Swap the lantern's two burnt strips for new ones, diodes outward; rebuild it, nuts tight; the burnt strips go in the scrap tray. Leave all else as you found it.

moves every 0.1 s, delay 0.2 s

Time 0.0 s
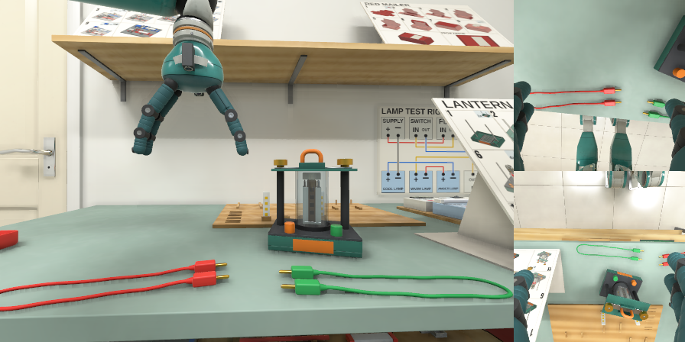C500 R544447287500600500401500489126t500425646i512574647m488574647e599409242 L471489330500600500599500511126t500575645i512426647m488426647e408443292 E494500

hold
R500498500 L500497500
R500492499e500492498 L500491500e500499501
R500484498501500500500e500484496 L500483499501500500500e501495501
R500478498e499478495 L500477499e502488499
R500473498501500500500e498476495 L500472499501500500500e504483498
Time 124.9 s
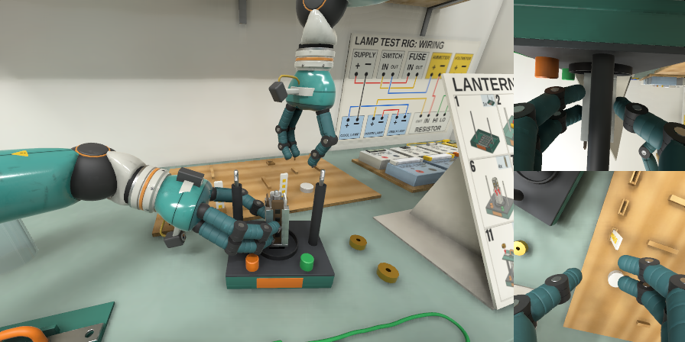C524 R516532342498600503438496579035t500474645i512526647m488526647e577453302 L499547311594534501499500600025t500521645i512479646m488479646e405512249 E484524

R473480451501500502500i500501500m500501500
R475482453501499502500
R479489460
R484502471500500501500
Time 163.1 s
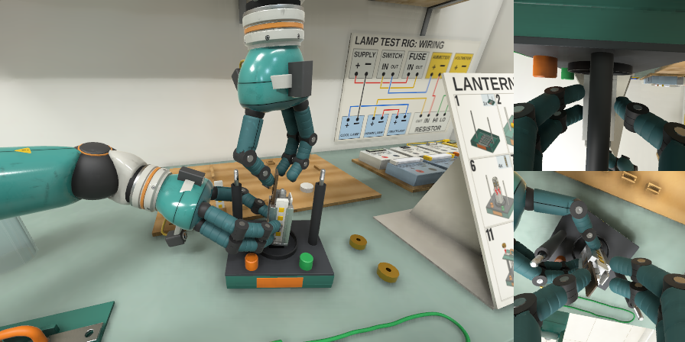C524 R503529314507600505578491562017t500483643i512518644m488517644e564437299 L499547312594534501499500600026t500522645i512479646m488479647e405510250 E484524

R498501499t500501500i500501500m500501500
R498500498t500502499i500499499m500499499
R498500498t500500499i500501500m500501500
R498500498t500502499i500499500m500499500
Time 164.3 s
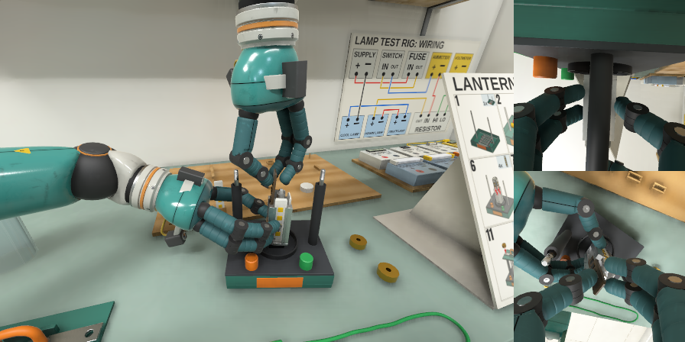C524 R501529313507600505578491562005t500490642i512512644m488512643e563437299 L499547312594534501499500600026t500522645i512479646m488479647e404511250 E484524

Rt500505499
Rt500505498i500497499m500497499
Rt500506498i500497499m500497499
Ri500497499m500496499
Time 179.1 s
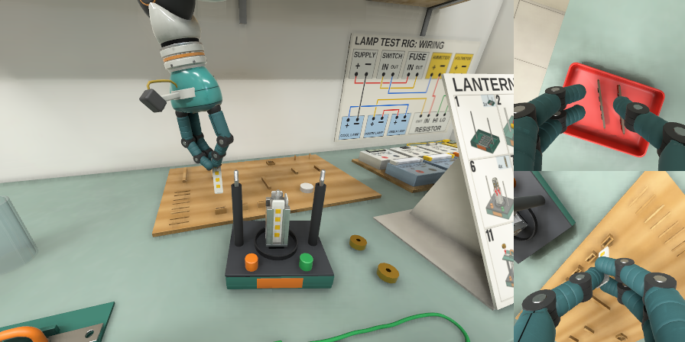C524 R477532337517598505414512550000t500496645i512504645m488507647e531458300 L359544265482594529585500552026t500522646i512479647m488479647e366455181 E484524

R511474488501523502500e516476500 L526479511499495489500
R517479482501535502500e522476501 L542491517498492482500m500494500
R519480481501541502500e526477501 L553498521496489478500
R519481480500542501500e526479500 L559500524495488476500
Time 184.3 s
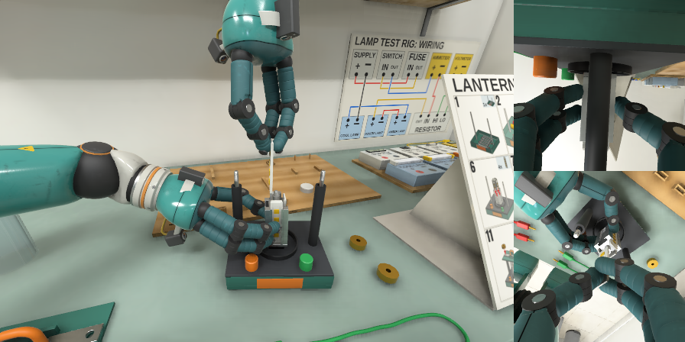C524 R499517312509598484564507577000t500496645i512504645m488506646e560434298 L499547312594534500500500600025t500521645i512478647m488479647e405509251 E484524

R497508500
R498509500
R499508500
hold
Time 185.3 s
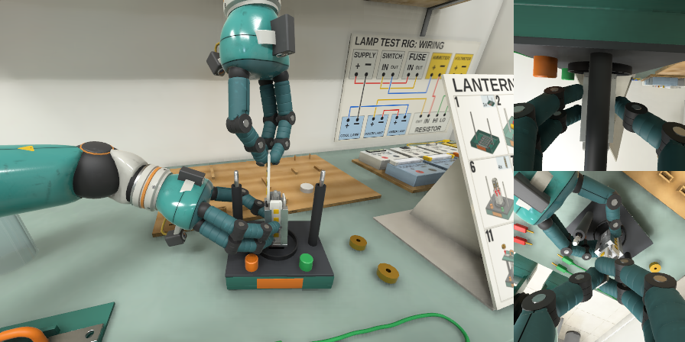C524 R498521312509598484564507577000t500496645i512504645m488506646e559436299 L499547312594534500500500600025t500521645i512478647m488479647e405509251 E484524

R500504500
R500504500
R500505500
R501506500
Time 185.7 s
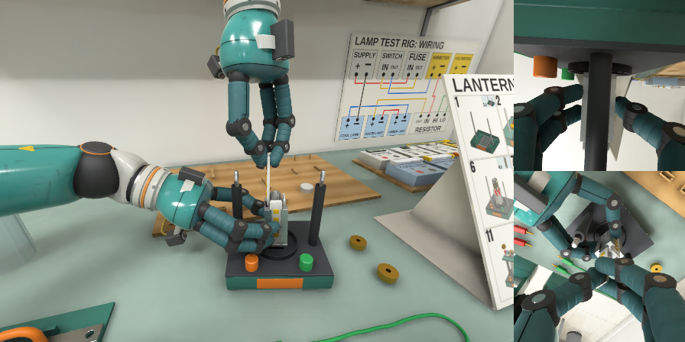C524 R498522312509598484565507576000t500496645i512504645m488506646e559437299 L499547312594534500500500600025t500521645i512478647m488479647e405509251 E484524

R501506500
hold
hold
hold
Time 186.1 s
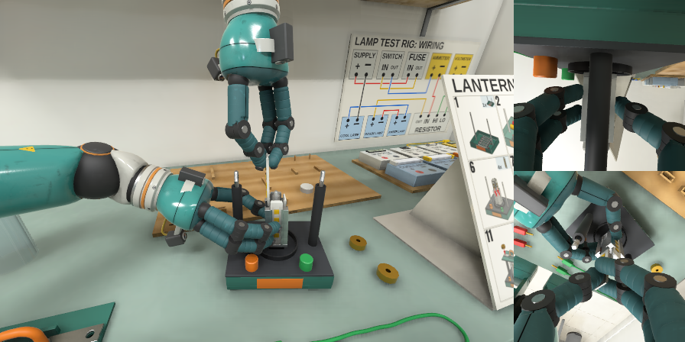C524 R498522312508598484565507576000t500496645i512504645m488505645e559437299 L499547312594534500500500600025t500521645i512478647m488479647e405509251 E484524

R502512499
R502519499
R501522500
R500517500
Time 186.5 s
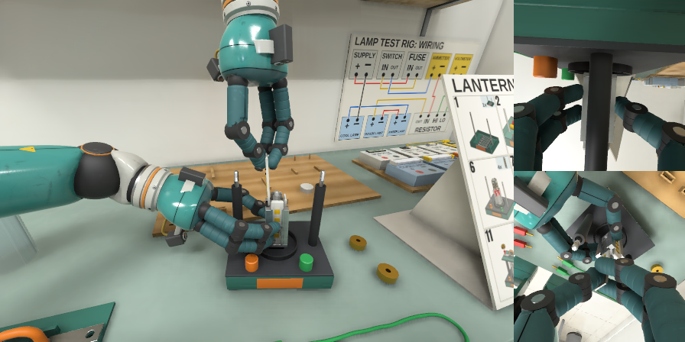C524 R498523312508598484565507576000t500495645i512504645m488506645e559438300 L499547312594534500500500600025t500521645i512478647m488479647e405509251 E484524

R500511500
hold
hold
hold
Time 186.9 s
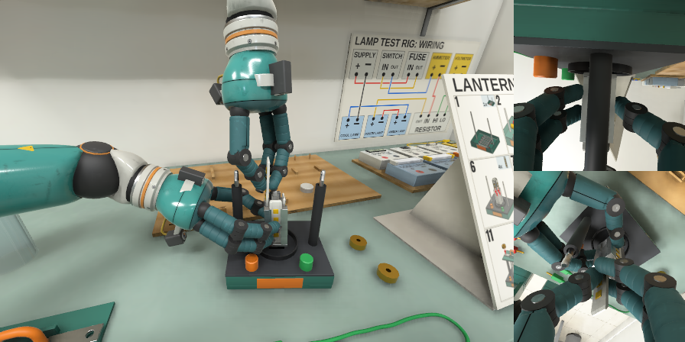C524 R498530312509598484565507576000t500495645i512504645m488506646e558442301 L499547312594534500500500600025t500521645i512478647m488479647e405509251 E484524

R501500500 L501500500500500501500
R502499500 L501500500500500502500
R502499500 L501499500500500503500
R502499500t500505498i500497499m500494497 L501499500500500503500
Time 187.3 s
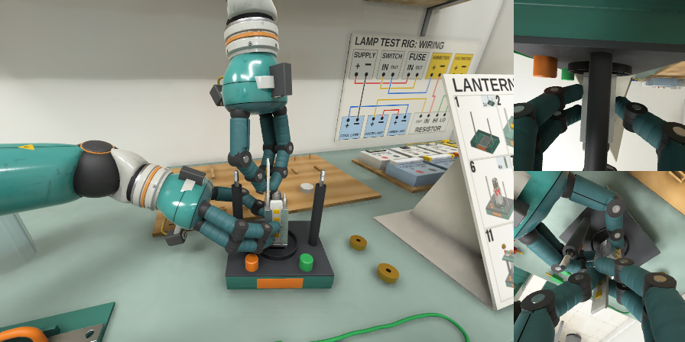C524 R498530312509598484565507576000t500495645i512504645m488506646e558442301 L499547312593536500500500600025t500521645i512478647m488479647e405509251 E484524

Rt500502499i500499499m500498499
Rt500499500i500501500m500501500
Rt500498500i500502500m500502500
Rt500497500i500503500m500503500
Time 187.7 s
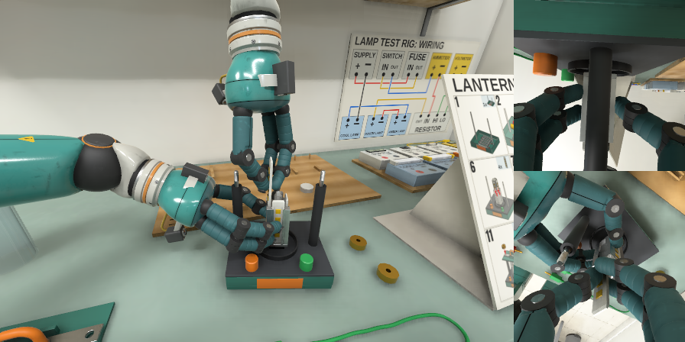C524 R499530312509598484565507576000t500495645i512504645m488506646e558441301 L499547312592539500500500600025t500521645i512478647m488479647e404507252 E484524

Ri500502500
Rt500498500
hold
hold
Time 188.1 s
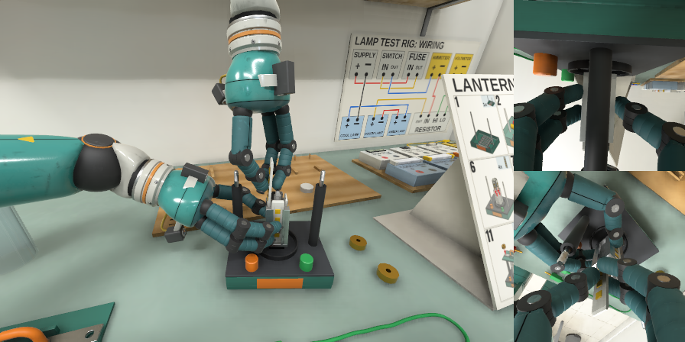C524 R499530312509598484565507576000t500492645i512506645m488509646e558441301 L499547312592539500500500600025t500521645i512478647m488479647e404507252 E484524

Rt500499500
Rt500498500i500502501
hold
Ri500503501
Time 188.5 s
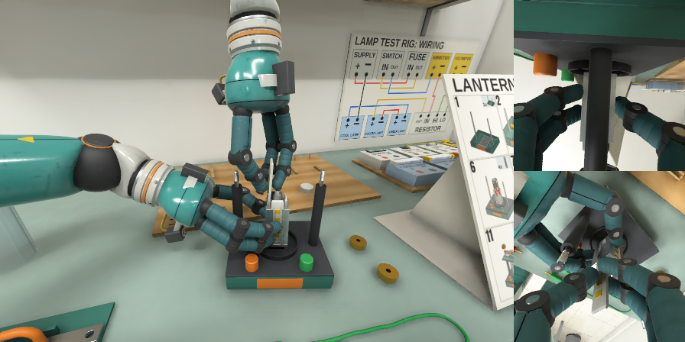C524 R499530312509598484565507576001t500490645i512507645m488509646e558441301 L499547312592539500500500600025t500521645i512478647m488479647e404507252 E484524

hold
hold
Rt500496500i500504500m500504500
hold
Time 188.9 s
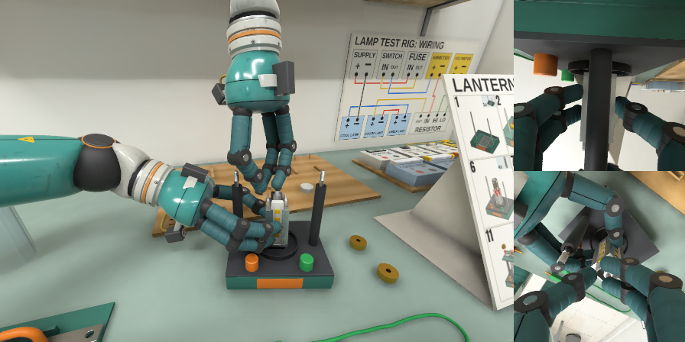C524 R499530312509598484565507576003t500489645i512509646m488509646e558441301 L499547312592539500500500600025t500521645i512478647m488479647e404507252 E484524

Rt500497500
Ri500502501m500502501
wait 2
R500496500t500495500i500505500m500504500
R500490500
R500487500t500496500e501491497
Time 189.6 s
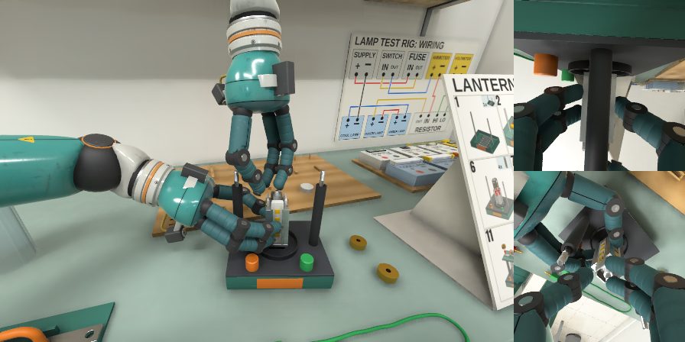C524 R499530312509598484565507576011t500485645i512514647m488514647e558441301 L499547312592538500500500600025t500521645i512478647m488479647e404507252 E484524

R500487499e500491497 L500500500
R500490499e501494498
Re501498499
hold
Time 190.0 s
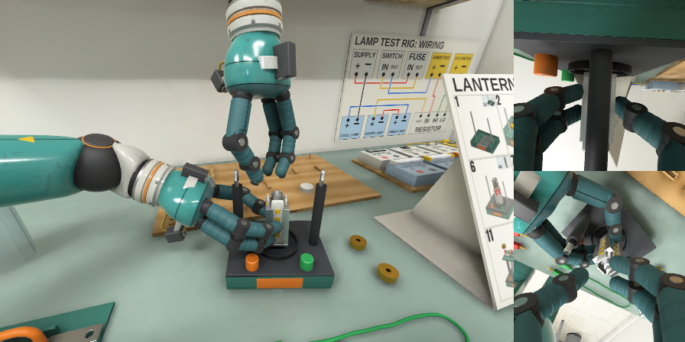C524 R499525312509598484565507576020t500481645i512518647m488517647e559438300 L499547312592538500500500600025t500521645i512478647m488479647e404507252 E484524

hold
R505496508500495501500t500492500i500508500m500509500
R510493518500489503500t500487500i500513500m500513500
R518504532501481504500m500512500
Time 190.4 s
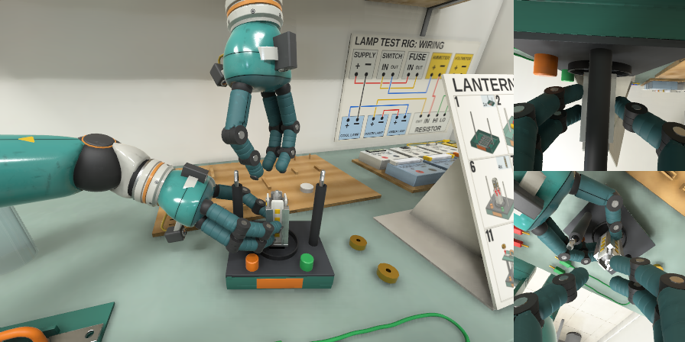C524 R499524312509598484564507577020t500481645i512518647m488518647e560438300 L499547312592538500500500600025t500521645i512478647m488479647e404507252 E484524

R525520544502473506500
R528527551503469506500e515525507
R529528553504468506500e512525506
R530527554504468505500e510526505
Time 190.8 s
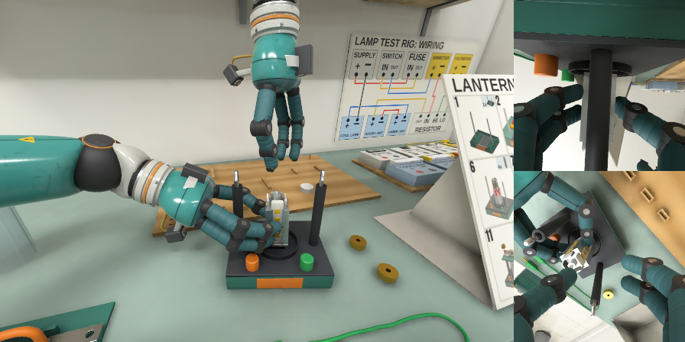C524 R506526325506599487541509591044t500469645i512530647m488530647e565443301 L499547312592538500500500600025t500521645i512478647m488479647e404507252 E484524

R530527553505468505500e507529505
R528526551505468504500e502530505
R525525546505471503500e497529504
R517527531503480502500e495526504
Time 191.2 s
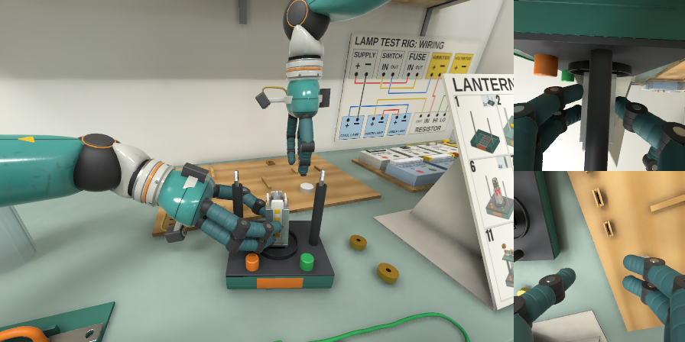C524 R518538348502600495495506600046t500468645i512531647m488531647e569455304 L499547312592539500500500600025t500521645i512478647m488479647e404507252 E484524

R508524515502489501500
R502515505
hold
R499500500501500500500
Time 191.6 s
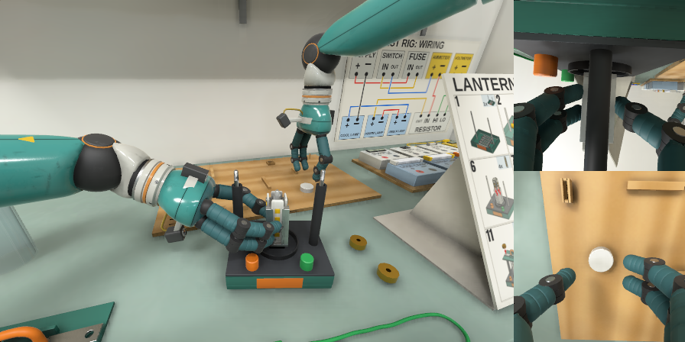C524 R526549362500600499465501594046t500468645i512531647m488531647e567466305 L500547312592538500500500600025t500521645i512478647m488479647e404507252 E484524

hold
hold
R501508499i500499500m500499500
R501517497t500505499i500495499m500495499
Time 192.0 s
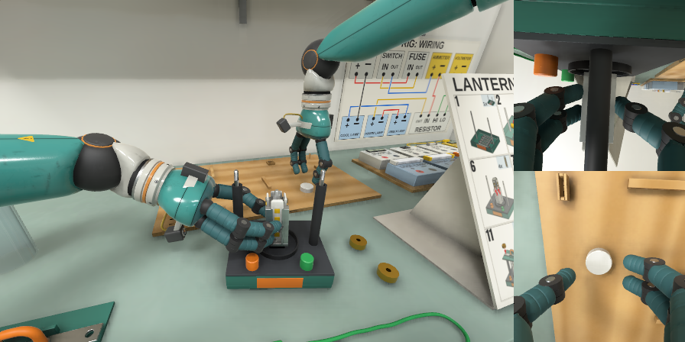C524 R526550362500600500464500593046t500468645i512531647m488531647e567467305 L499547312592539500500500600025t500521645i512478647m488479647e404507252 E484524

R500519498t500502500i500498500m500498500
R500515499t500507499i500494499m500494499
R500509500t500499500i500501500m500501500
Ri500501500
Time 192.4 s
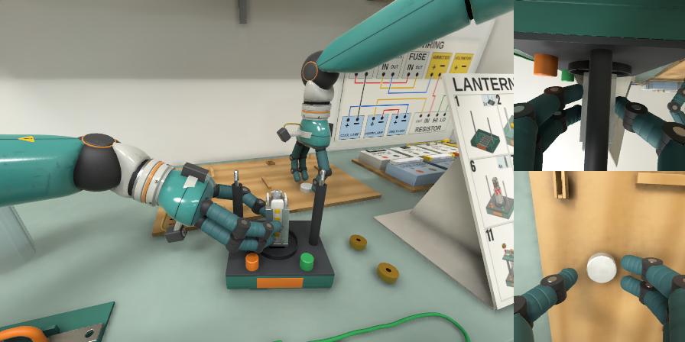C524 R526556362500600500464500593041t500470645i512528646m488528646e567470305 L499547312592538500500500600025t500521645i512478647m488479647e404507252 E484524

Rt500497501
Ri500501501m500501501 Lt500488496i500511496m500511496
Rt500505500i500497500m500496500
Rt500513497i500491498m500490498
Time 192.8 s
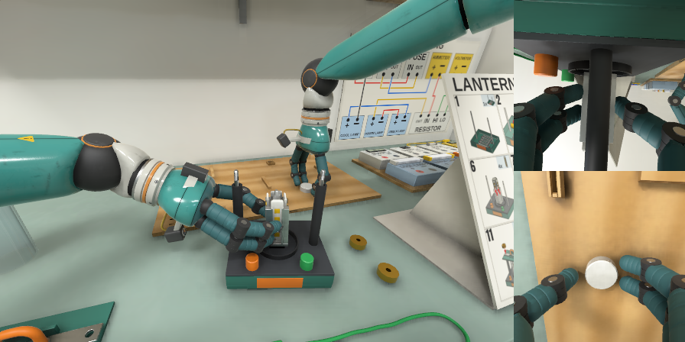C524 R526558362500600500464500593040t500470645i512528646m488528646e567471305 L499547312592539500500500600025t500521645i512478647m488479647e404507252 E484524

Rt500521493i500484496m500484496
Rt500520493i500484496m500484496
Ri500486496m500486496
Rt500516494i500486496m500486496
